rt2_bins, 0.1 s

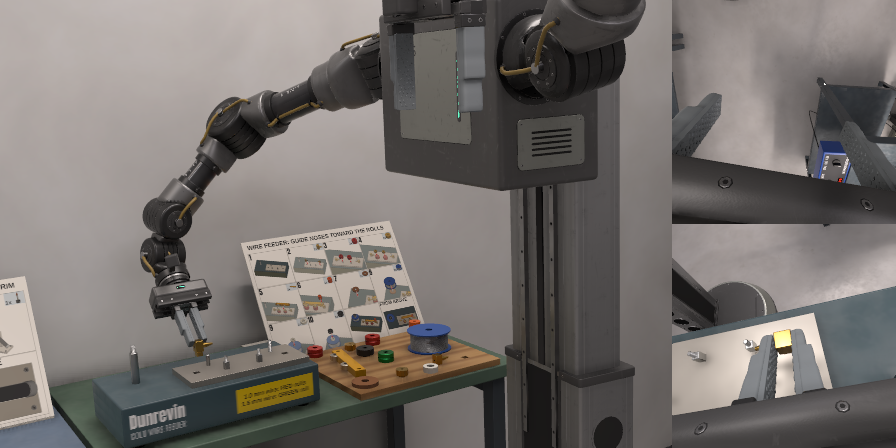R 429 -425 922, -7 74 -67, 100 10 0, 15. L 411 481 1386, 0 0 -100, 0 100 0, 110. Base. Camera 848 1226 1417, -40 -90 -17, -91 41 -5

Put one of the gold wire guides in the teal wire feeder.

0 130 128 123 128 128 128 255 128 128 128 128 128 128 0 128 128 128
